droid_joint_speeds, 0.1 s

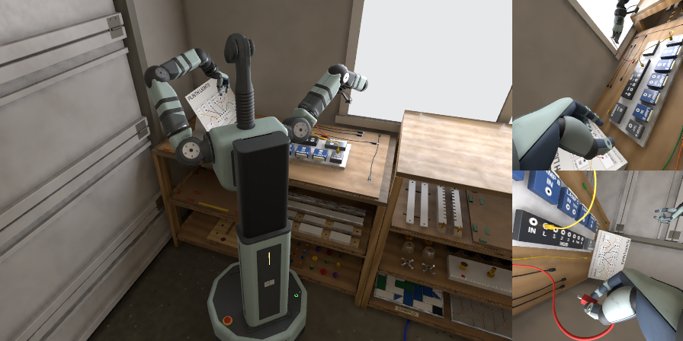R joints 154 47 -56 70 -72 -31 -101, 459 -576 259, 68 -25 -69, 31 95 -4, 2, tips 13 30 104, 13 50 105, 5 38 53, -8 36 47. L joints 142 15 67 87 42 -35 -52, 484 -40 378, -1 0 -100, -54 84 1, 13, tips 13 -21 104, 13 -57 105, 5 -37 62, -9 -34 55. Torso joints 713. Base. Camera -982 333 996, 77 -27 -58, -35 -93 -3

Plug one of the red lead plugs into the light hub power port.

[-0.19, -0.03, -0.08, 0.35, 0.00, 0.29, -0.37, 1.00, 0.000, 0.000, 0.000, 0.000, 0.000, 0.000, 0.000, 0.000, 0.000, 0.000, 0.000, 0.000, 0.00, 0.00, 0.00, -0.01, 0.00, 0.00, 0.00, 0.83, 0.000, 0.000, 0.000, 0.000, 0.000, 0.000, 0.000, 0.000, 0.000, 0.000, 0.000, 0.000, 0.000, 0.000, 0.000, 0.00]
